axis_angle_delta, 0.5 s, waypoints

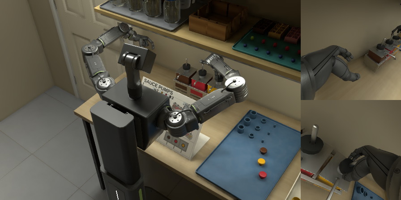R 626 -116 199, 0 0 -100, 100 -8 0, 47, tips 11 9 105, 20 69 106, 5 67 105, -9 36 47, -19 34 43. L 580 359 243, -16 -62 -76, -97 26 0, 49, tips 13 -8 104, 20 -70 106, 5 -70 106, -8 -34 55, -18 -33 50. Base. Camera -767 -805 1391, 56 50 -66, 62 -78 -6

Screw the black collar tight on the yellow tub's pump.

right position: 0.0 0.0 0.0; rotation: -0.01 0.01 1.00 10.5; gripper: 5.4; thumb: 0.1 -0.3 0.0; index: 0.0 0.4 0.0; middle: 0.0 0.4 0.0; ring: 0.0 -0.1 0.6; little: 0.1 -0.1 0.4
left position: 0.0 0.0 0.0; rotation: 1.00 0.05 0.02 0.1; gripper: 4.9; thumb: 0.0 0.1 0.0; index: 0.0 0.0 0.0; middle: 0.0 0.0 0.0; little: 0.0 0.0 0.0
base: 0.0 0.0 0.0
